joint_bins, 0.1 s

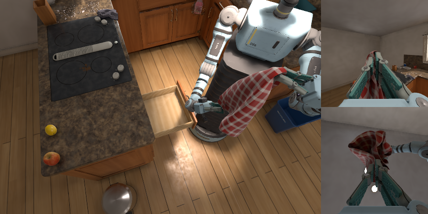R joints 28 -1 52 144 -84 -136, 489 -73 1240, 23 57 79, -75 62 -23, 2. L joints 70 4 83 92 -73 151, 497 17 1556, 16 -95 26, -98 -17 -1, 3. Torso joints 503. Camera 923 -159 1970, -39 -20 -90, -45 89 0

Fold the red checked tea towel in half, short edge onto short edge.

124 132 138 124 133 136 0 128 128 128 128 128 128 0 128
